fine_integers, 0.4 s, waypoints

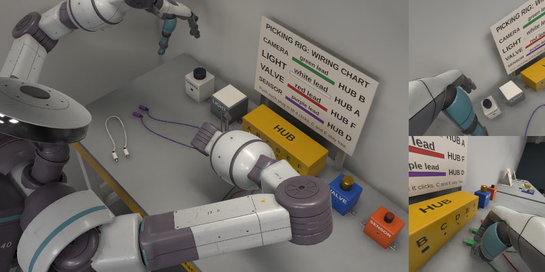R 709 -173 22, 42 5 -90, 27 -96 7, 0, tips 21 44 153, 24 72 155, 8 54 90. L 723 242 305, 0 0 -100, -100 0 0, 119, tips 22 14 152, 30 -130 154, 6 -130 154. Base. Camera -36 -740 1209, 44 50 -74, 75 -66 0
70892,-17288,2177,30206,4370,6814,0,2136,4441,15280,2438,7232,15489,840,5370,9007,72332,24166,30505,22216,-22210,1,11900,2154,1364,15191,2991,-12961,15359,581,-13012,15448,0,0,0

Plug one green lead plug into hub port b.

70891,-17291,2079,30203,4373,6812,0,2265,5902,14806,2631,5837,14943,844,5376,8366,72332,24161,30505,22215,-22210,1,11900,2154,1364,15191,2991,-12961,15359,581,-13012,15448,-21,-12,1
